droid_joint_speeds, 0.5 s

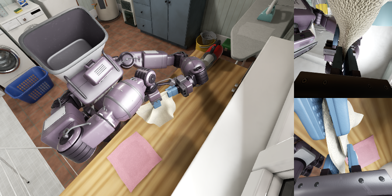R joints 150 44 -78 104 -78 92 -151, 620 72 215, 25 1 -97, 87 -44 22, 21. L joints 89 68 -23 102 154 -74 112, 649 140 251, -41 -90 -13, 88 -43 20, 8. Torso joints 77. Camera 879 -204 820, -43 37 -82, 76 64 -11

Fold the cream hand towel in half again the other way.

[-0.02, 0.02, -0.04, 0.04, -0.02, -0.05, 0.01, 0.78, 0.00, 0.00, 0.00, 0.00, 0.00, 0.00, 0.00, 0.94, 0.000]
